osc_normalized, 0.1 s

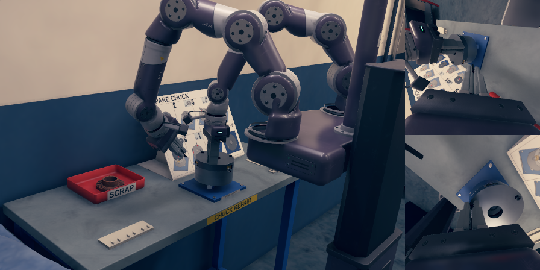R 352 62 123, 0 0 -100, 86 -52 -1, 9. L 374 188 173, 2 -71 -71, -2 71 -71, 4. Base. Camera -486 1050 616, 64 -71 -30, -73 -68 7

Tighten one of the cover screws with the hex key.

[0.000, 0.000, 0.000, 0.000, 0.000, 0.000, 0.52, 0.000, 0.000, 0.000, 0.000, 0.000, 0.000, 0.99, 0.000, 0.000, 0.000]
